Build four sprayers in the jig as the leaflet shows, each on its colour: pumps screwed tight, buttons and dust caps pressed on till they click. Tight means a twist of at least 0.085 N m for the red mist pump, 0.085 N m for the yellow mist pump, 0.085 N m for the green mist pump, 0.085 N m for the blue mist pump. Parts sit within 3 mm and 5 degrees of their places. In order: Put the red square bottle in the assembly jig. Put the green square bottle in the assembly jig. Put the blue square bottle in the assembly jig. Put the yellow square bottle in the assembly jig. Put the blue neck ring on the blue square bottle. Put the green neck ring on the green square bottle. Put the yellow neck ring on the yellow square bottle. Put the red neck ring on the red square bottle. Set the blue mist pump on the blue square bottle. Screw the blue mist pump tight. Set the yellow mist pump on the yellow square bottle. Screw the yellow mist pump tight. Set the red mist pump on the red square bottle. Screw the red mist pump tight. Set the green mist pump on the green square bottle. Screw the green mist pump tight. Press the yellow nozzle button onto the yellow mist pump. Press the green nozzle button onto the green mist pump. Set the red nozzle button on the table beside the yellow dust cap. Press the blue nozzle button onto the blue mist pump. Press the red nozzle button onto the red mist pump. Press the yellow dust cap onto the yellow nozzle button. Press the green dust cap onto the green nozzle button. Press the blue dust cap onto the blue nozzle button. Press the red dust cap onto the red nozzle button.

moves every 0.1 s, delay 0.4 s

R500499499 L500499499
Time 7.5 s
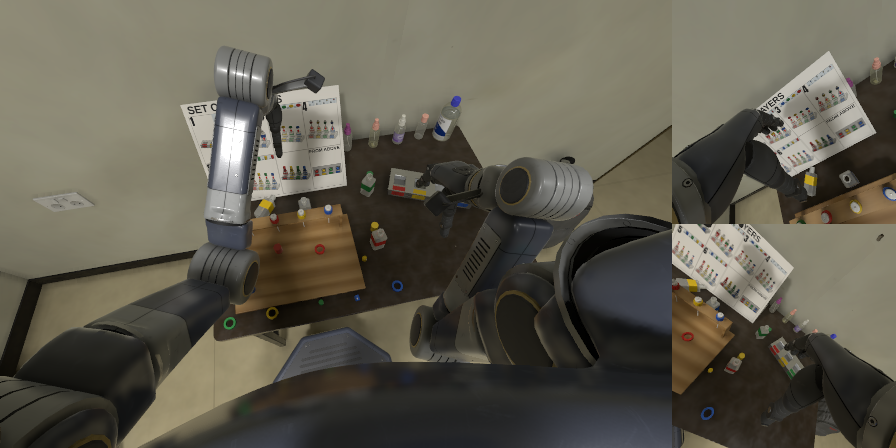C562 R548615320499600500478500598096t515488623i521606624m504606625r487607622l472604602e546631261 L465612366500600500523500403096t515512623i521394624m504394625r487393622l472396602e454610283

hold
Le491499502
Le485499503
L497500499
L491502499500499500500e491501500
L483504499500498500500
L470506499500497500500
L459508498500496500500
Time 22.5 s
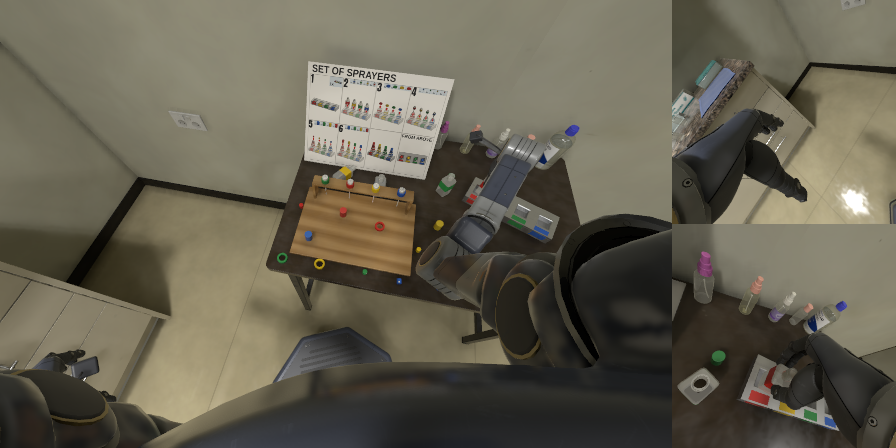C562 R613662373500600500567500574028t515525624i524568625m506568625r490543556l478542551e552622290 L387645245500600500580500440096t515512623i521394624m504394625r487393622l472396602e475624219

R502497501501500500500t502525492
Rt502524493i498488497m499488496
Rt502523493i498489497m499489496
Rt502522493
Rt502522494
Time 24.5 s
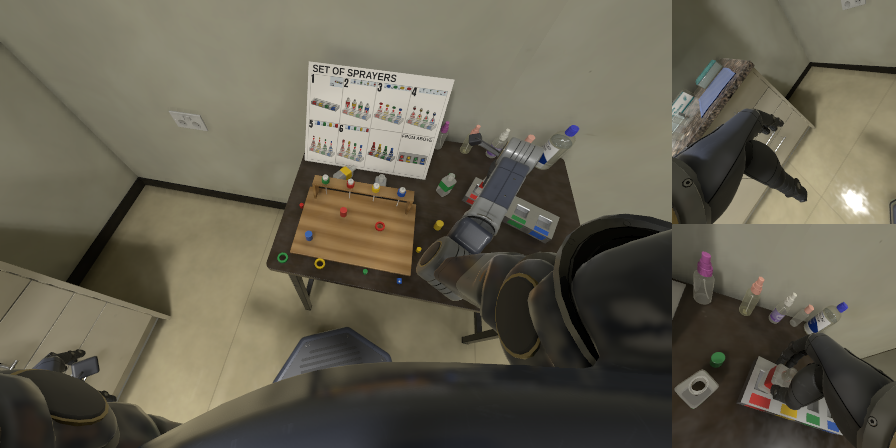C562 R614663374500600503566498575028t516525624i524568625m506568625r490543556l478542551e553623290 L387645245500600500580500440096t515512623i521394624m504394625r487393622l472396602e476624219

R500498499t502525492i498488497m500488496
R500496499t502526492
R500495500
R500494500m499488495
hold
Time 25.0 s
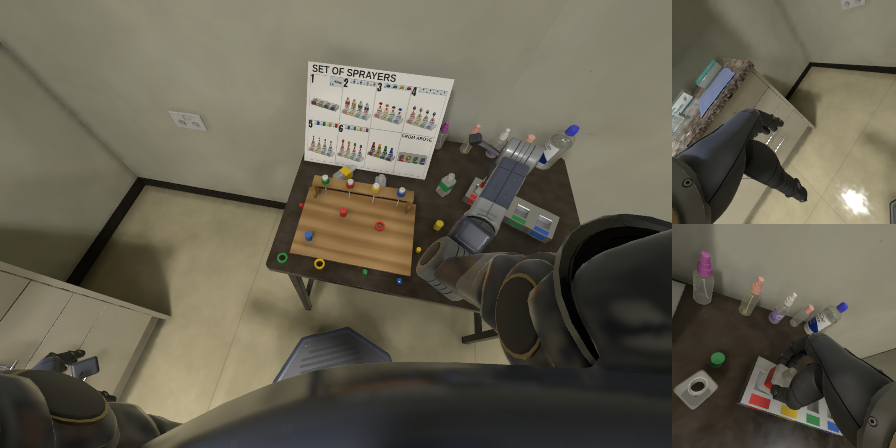C562 R614663374500600502566498575028t515525624i524568625m506568625r490543556l478542551e552623290 L387645245500600500580500440096t515512623i521394624m504394625r487393622l472396602e475624219

Rt502525492
hold
hold
R500499499500499500500
R500500499500498501500
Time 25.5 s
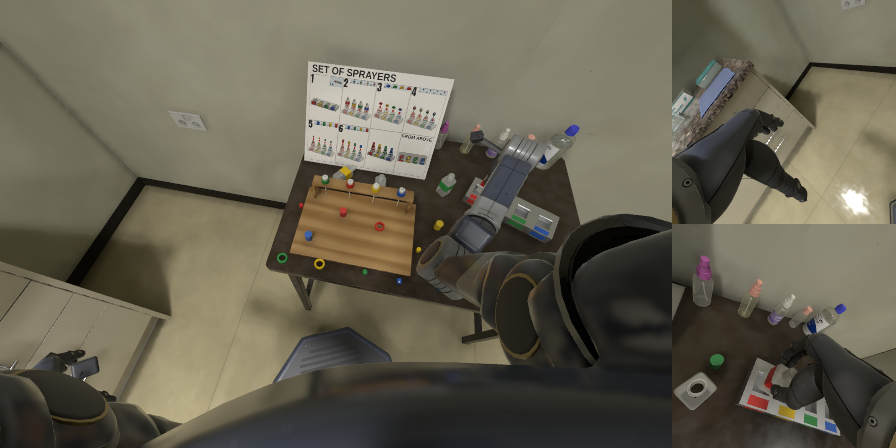C562 R614661374500600503566498575028t516525624i523568625m506568625r490543556l478542551e553622290 L387645244500600500580500440096t515512623i521394624m504394625r487393622l472396602e475624219

R500501499500498502500
R500503498
R499504498
R499505499
R500505499
R500506499
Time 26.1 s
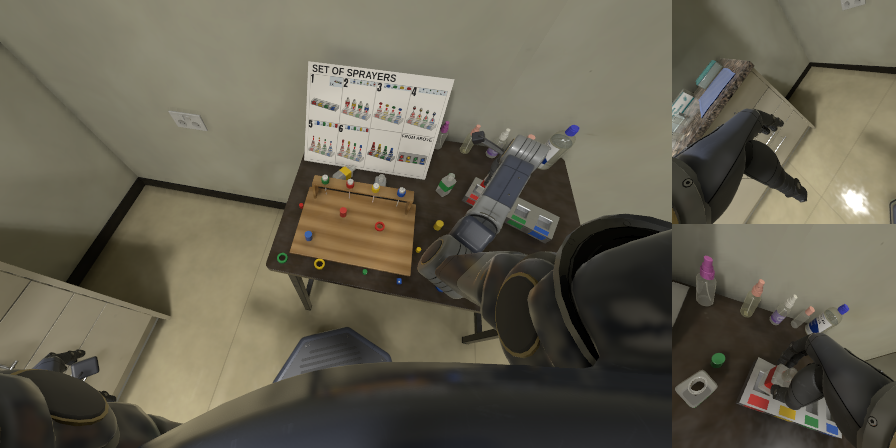C562 R614662374498600502564499576028t516525624i523568625m506568625r490543556l478542551e553622291 L387645244500600500580500440096t515512623i521394624m504394625r487393622l472396602e475624219

R500499499t501527492
hold
hold
hold
hold
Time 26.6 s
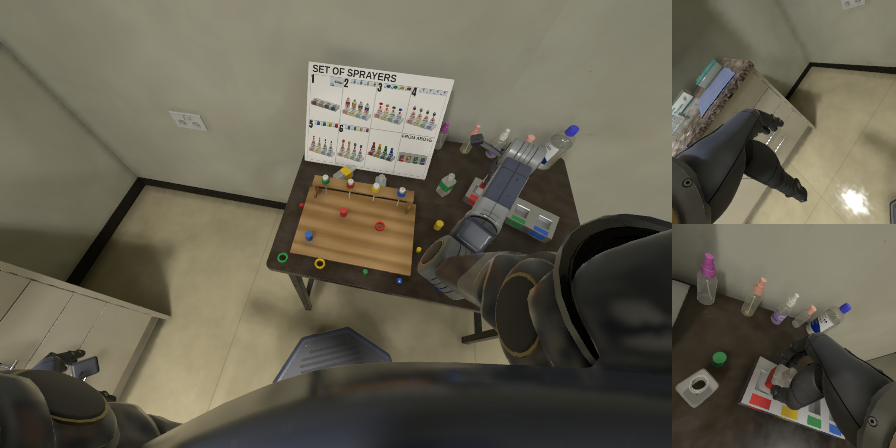C562 R614663375499600502565499576028t515524624i523568625m506567624r490543556l478542551e554622291 L387645245500600500580500440096t515512623i521394624m504394625r487393622l472396602e476624219

hold
R500497499t502525492m500489496
R500494499t501524493i499489497
R500494499
hold
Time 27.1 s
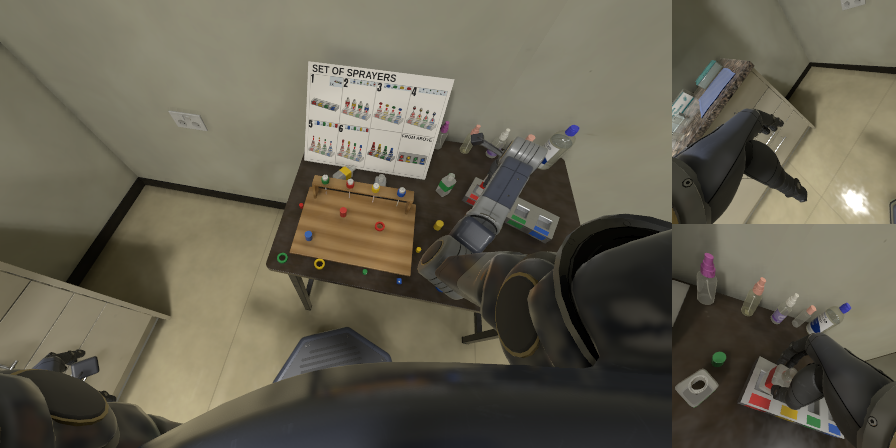C562 R614663374498600502565499576028t515525624i523568625m506568625r490543556l478542551e553622291 L387645245500600500580500440096t515512623i521394624m504394625r487393622l472396602e475624219

Rt502523493m500490496
hold
hold
R499499499501502499500
R499500499501503499500
R499502500501502500500t502524493m500489497
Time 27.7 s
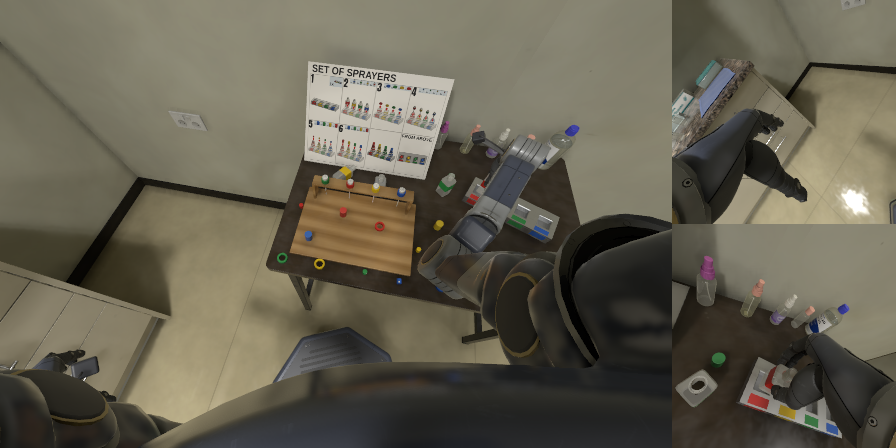C562 R614662374498600502564499576028t514525624i523568625m506568625r490543556l478542551e553622291 L387645245500600500580500440096t515512623i521394624m504394625r487393622l472396602e475624219

R500503500
R500504499
R500504498
R500506498t502522493m499489496
R500499499t502521494i499490497m499490496
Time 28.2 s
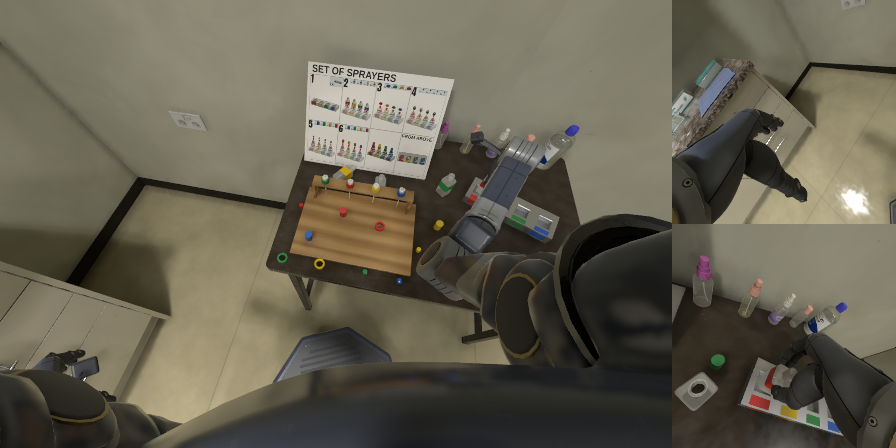C562 R614663375499600504567498574028t514525624i523568625m506568625r490543556l478542551e553622290 L387645245500600500580500440096t515512623i521394624m504394625r487393622l472396602e475624219

hold
hold
hold
hold
hold
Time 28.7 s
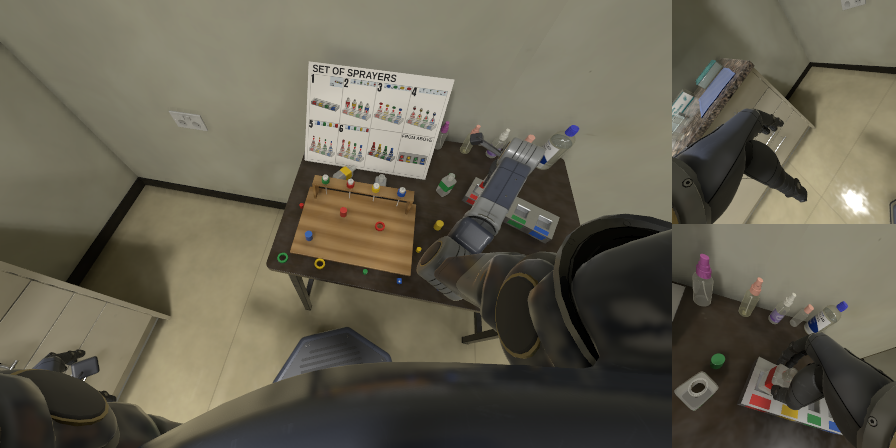C562 R614663375499600504567498574029t515525624i523568625m506568625r490543556l478542551e553622290 L387645245500600500580500440096t515512623i521394624m504394625r487393622l472396602e476624219

R500496499t503525492i499488497m500488496
R500494499t503528490i499487496m500487495
Rt503529490i499486496
hold
Rt503528491
hold
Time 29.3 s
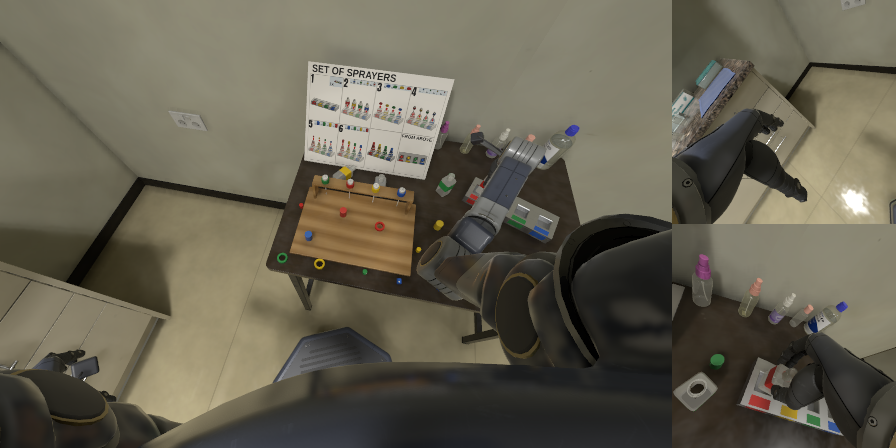C562 R614662374499600504567498574028t515525624i523568625m506568625r490543556l478542551e553622290 L387645244500600500580500440096t515512623i521394624m504394625r487393622l472396602e475624219

Rt502525493i498488497m499488496
Rt502523493i498489497m499489496
R500500499499501500500t502522493
R501502499t502521494i499490497m500490496
R500504499
R500505499t502524493i499488497m500488496
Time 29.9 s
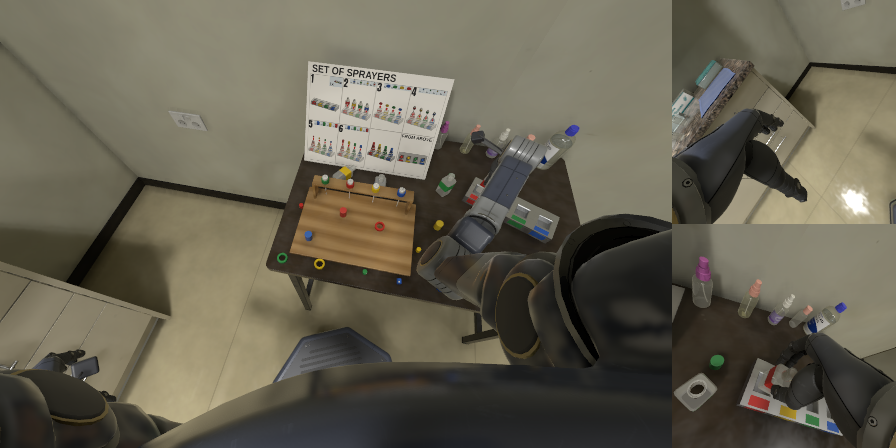C562 R614662374499600504567498574028t515525624i523568625m506568625r490543556l478542551e553622290 L387645244500600500580500440096t515512623i521394624m504394625r487393622l472396602e475624219

R499505498t503526492
R500499499t503528491i498487497m499487496
R500499499m499487495
Ri498486496
Rt503527491
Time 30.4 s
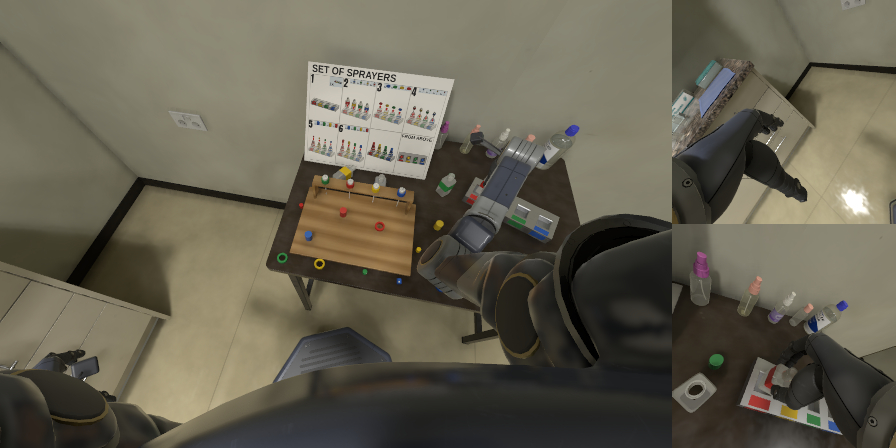C562 R615663375499600503567498574028t515525624i524568625m507568625r490543556l478542551e553622291 L387645245500600500580500440096t515512623i521394624m504394625r487393622l472396602e476624219

hold
hold
R499496498
R499493498t502526492i499488497m499488496
Rt502525493
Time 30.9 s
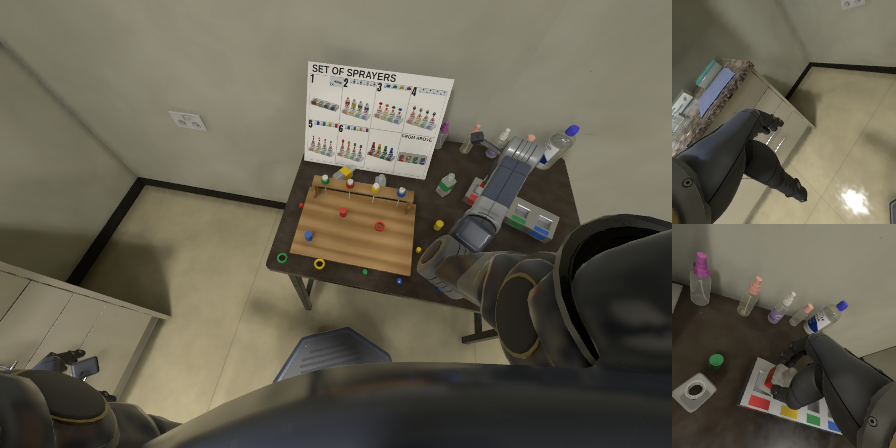C562 R615663374499600503567499574028t516525624i523568625m506568625r490543556l478542551e553622291 L387645245500600500580500440096t515512623i521394624m504394625r487393622l472396602e475624219

Rt502524493m499489496
Rt502523493i499489497m500489496
Rt502521494m500490496
Rt501520494i499490497
R500499500501498501500
R500500500501497501500t501521494
R500502499501498500500t502524493i499489497m499489496
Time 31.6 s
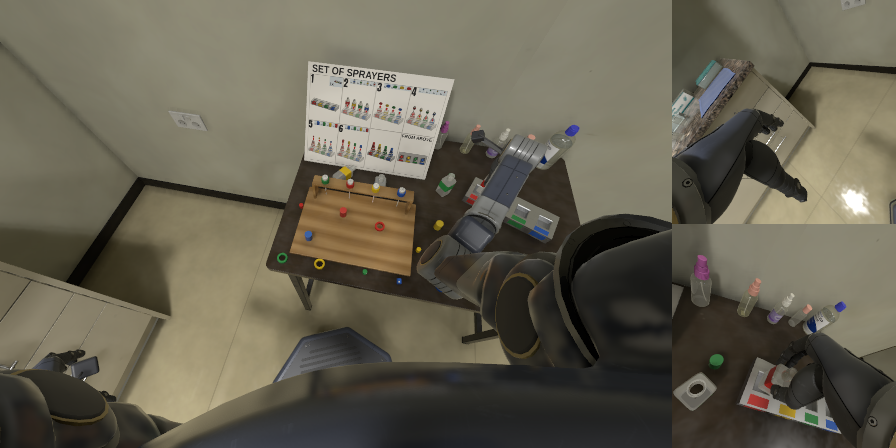C562 R614662374499600503567499574028t516525624i523568625m506568625r490543556l478542551e553622291 L387645245500600500580500440096t515512623i521394624m504394625r487393622l472396602e475624219

R499504498t502527491i499487496m499487495
R499505498t502528490
R499505499t502528491
R500505498
R500499499t503529490i498486496
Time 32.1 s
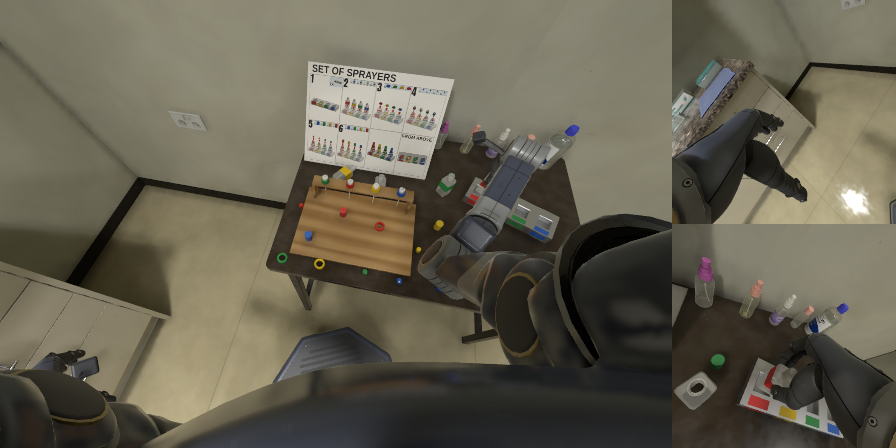C562 R614662374498600504565498576028t515525624i524568625m506568625r490543556l478542551e553622290 L387645244500600500580500440096t515512623i521394624m504394625r487393622l472396602e475624219

Rm500487495
hold
hold
hold
hold
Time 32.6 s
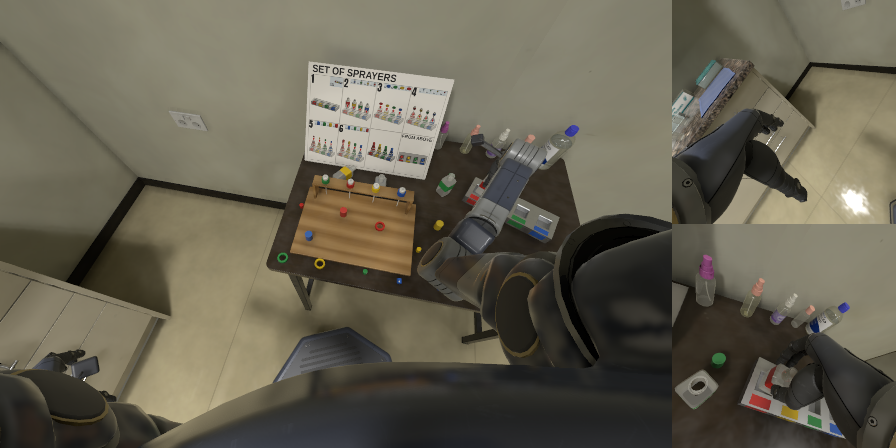C562 R614663375498600504565498576028t515525624i524568625m506568625r490543556l478542551e553622290 L387645245500600500580500440096t515512623i521394624m504394625r487393622l472396602e476624219

R500497499t502528490
R500495499t502527491i498487496
R500495499
Rt502526492i499487497m500488496
hold
Ri499488497
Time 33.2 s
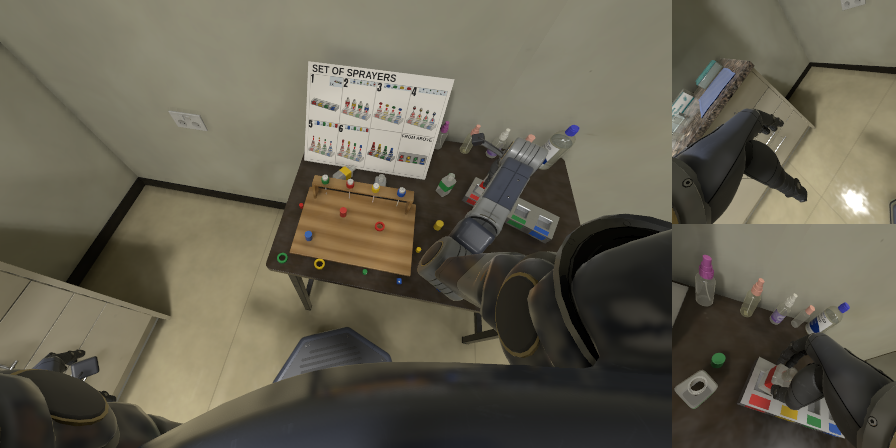C562 R614662374498600504565498576028t515525624i524568625m506568625r490543556l478542551e553622290 L387645244500600500580500440096t515512623i521394624m504394625r487393622l472396602e475624219

Rt502524493m499489496
Rt502522493i498489497
R500500499499500500500t502521494i499490497m499490496
R499501499
R499503499t502522494i499489497m500489496
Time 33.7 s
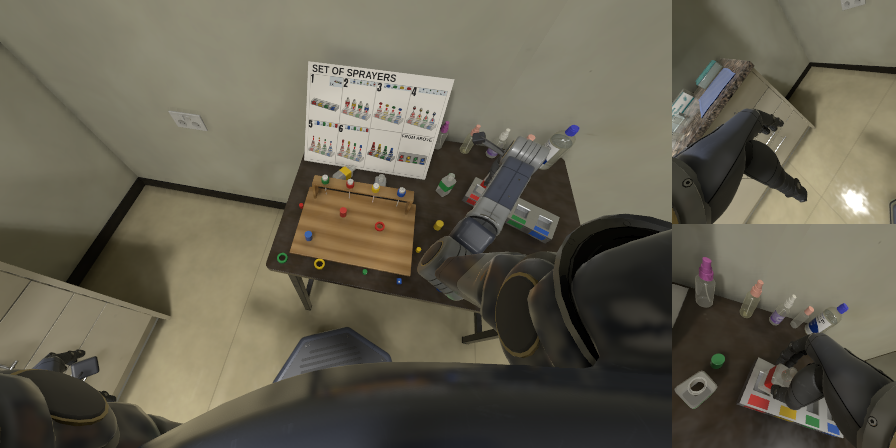C562 R614662374498600504565498576028t515525624i524568625m507568625r490543556l478542551e553622290 L387645245500600500580500440096t515512623i521394624m504394625r487393622l472396602e475624219

R500505499t502524493i498488497
R500504499t502526492m499488496
R500499499i498488497m499488496
hold
hold
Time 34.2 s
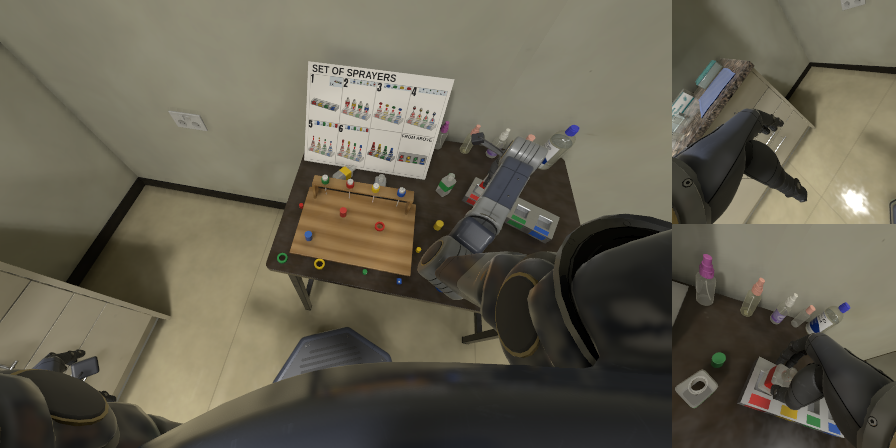C562 R614663374498600503565499576028t515524624i524568625m507568625r490543556l478542551e553622290 L387645245500600500580500440096t515512623i521394624m504394625r487393622l472396602e475624219

hold
hold
hold
hold
R500497499
R499494498
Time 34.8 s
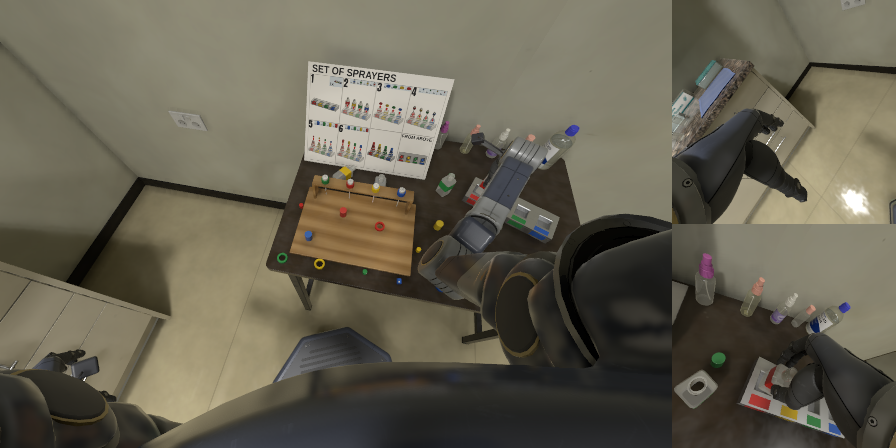C562 R614663374498600503565499576028t515525624i523568625m506568625r490543556l478542551e553622290 L387645245500600500580500440096t515512623i521394624m504394625r487393622l472396602e475624219

R499494499
hold
Rt502524493
R500499499
hold
hold
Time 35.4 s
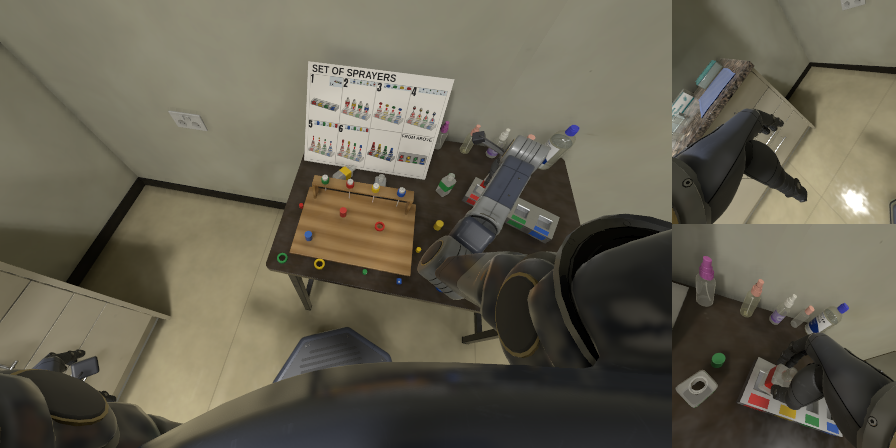C562 R614662374498600503565499576028t515525624i523568625m506568625r490543556l478542551e553622290 L387645244500600500580500440096t515512623i521394624m504394625r487393622l472396602e475624219

R499498499501499500500
R499498500501497500500
R499499500500496500500
R498499500500497500500
R499498499500497500500
R499498499501497500500
R498498499501497500500
R498499499500497500500
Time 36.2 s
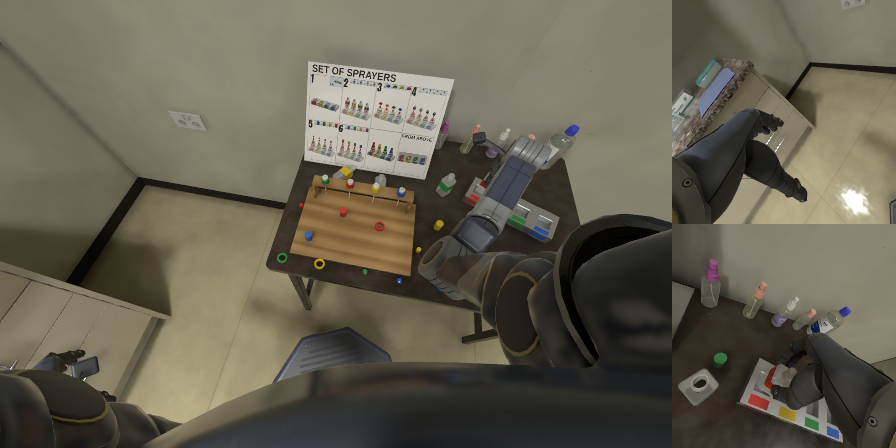C562 R614661375498600503562499579028t515525624i523568625m506568625r490543556l478542551e553622290 L387645245500600500580500440096t515512623i521394624m504394625r487393622l472396602e475624219

R499499499500497501500
hold
hold
hold
hold
